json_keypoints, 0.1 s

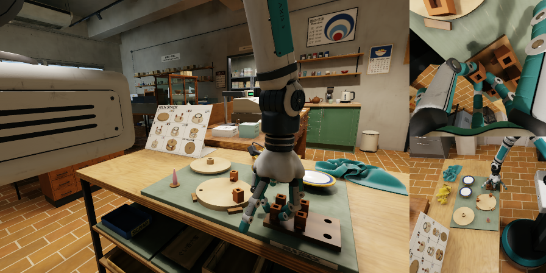R 453 -193 55, 0 0 -100, -1 -100 0, 22, tips 0 -17 146, 109 -35 132, 11 16 146, -11 17 146, -109 -35 133. Base. Camera 40 -279 325, 81 54 -22, 55 -84 -4
{"arm": {"points": [452.9, -193.6, 174.6, 453.0, -172.6, 54.6, 452.7, -214.2, 54.6], "thumb": [0.0, -16.9, 146.2], "index": [108.9, -35.4, 132.2], "middle": [11.0, 16.1, 146.0], "ring": [-11.2, 16.5, 145.7], "little": [-108.5, -35.1, 132.7]}, "base": [0.0, 0.0, 0.000]}

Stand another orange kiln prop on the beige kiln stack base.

{"arm": {"points": [452.5, -193.7, 182.2, 452.5, -180.0, 62.2, 452.3, -206.9, 62.2], "thumb": [0.0, -7.1, 141.1], "index": [103.1, -33.4, 137.1], "middle": [6.6, 8.2, 142.1], "ring": [-7.6, 10.0, 142.1], "little": [-102.7, -33.2, 137.5]}, "base": [-0.1, 0.0, 0.000]}
